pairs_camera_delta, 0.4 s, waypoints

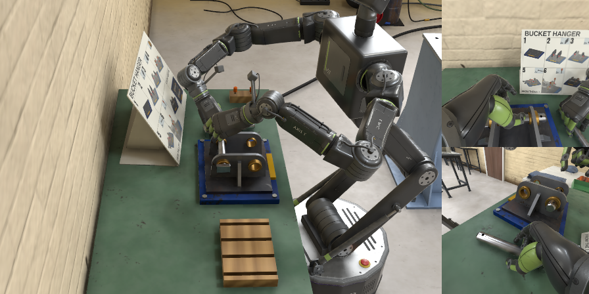R 19 -66 2059, 42 62 66, 30 59 -75, 24, tips 15 20 124, 15 75 126, 6 43 74, -10 40 66, -22 39 60. L -6 -56 1792, -20 30 93, 95 -17 26, 29, tips 15 -16 124, 15 -77 125, 6 -43 74, -10 -40 66, -21 -39 60. Base. Camera 2072, 3 -79 -61

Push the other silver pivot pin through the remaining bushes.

R: position x=+0 y=-38 z=-20 rotation rx=+0.0 ry=+1.1 rz=+0.9 grip=+18 thumb thumb_x=+0 thumb_y=-11 thumb_z=+0 index index_x=+0 index_y=+11 index_z=+0 middle middle_x=+0 middle_y=+0 middle_z=+0 ring ring_x=+0 ring_y=+0 ring_z=+0 little little_x=+1 little_y=+0 little_z=-1 | L: position x=+4 y=-16 z=+21 rotation rx=-2.6 ry=+7.9 rz=+7.9 grip=-3 thumb thumb_x=+0 thumb_y=-1 thumb_z=+0 index index_x=+0 index_y=+1 index_z=+0 middle middle_x=+0 middle_y=-1 middle_z=+0 ring ring_x=+0 ring_y=+0 ring_z=+1 little little_x=+0 little_y=-1 little_z=+0 | base forward=+0 left=+0 turn_left=+0.0
